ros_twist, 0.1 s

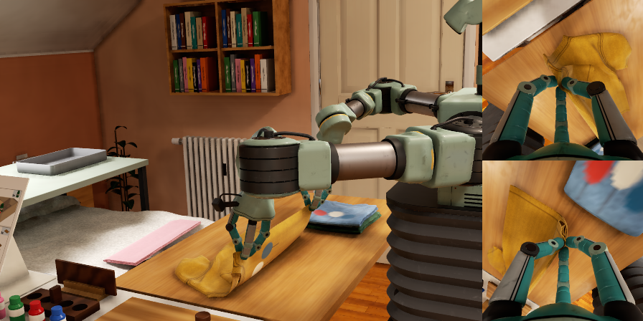R 485 -136 104, 29 -1 -96, -96 0 -29, 6, tips 0 -6 145, 10 8 147, -10 8 147. L 489 240 105, 29 0 -96, 96 0 29, 7, tips 0 7 145, 11 -9 147, -10 -9 147. Base. Camera -105 1273 558, 48 -85 -21, -87 -49 -5

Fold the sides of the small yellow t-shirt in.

right_twist: {linear: {x: -0.079, y: -0.004, z: -0.077}, angular: {x: 0.00, y: 0.10, z: 0.01}}
right_gripper: {position: 0.000}
right_thumb: {thumb_x: 0.000, thumb_y: 0.000, thumb_z: 0.000}
right_index: {index_x: 0.000, index_y: 0.000, index_z: 0.000}
right_middle: {middle_x: 0.000, middle_y: 0.000, middle_z: 0.000}
left_twist: {linear: {x: -0.076, y: 0.001, z: -0.075}, angular: {x: -0.04, y: 0.05, z: 0.00}}
left_gripper: {position: 0.000}
left_thumb: {thumb_x: 0.000, thumb_y: 0.000, thumb_z: 0.000}
left_index: {index_x: 0.000, index_y: 0.000, index_z: 0.000}
left_middle: {middle_x: 0.000, middle_y: 0.000, middle_z: 0.000}
cmd_vel: {linear: {x: 0.000, y: 0.000}, angular: {z: 0.00}}
